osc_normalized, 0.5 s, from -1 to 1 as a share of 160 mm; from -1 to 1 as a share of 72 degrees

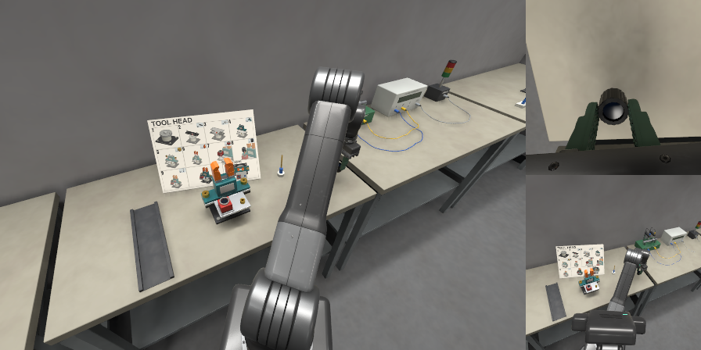R 695 -195 104, 0 0 -100, 79 61 0, 32. Base. Camera -85 11 736, 72 11 -68, 14 -99 0

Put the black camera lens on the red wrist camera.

[-0.238, 0.349, 0.373, 0.001, -0.001, 0.281, 0.59, 0.000, 0.000, 0.000]
